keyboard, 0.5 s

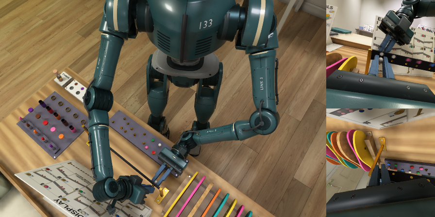R -73 919 170, 57 81 16, -72 40 56, 6. L -48 923 199, -62 0 -78, -78 0 62, 12. Base. Camera 1037, -2 88 48, 100 3 0

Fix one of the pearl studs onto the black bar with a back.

R> r1 z10 L> z15
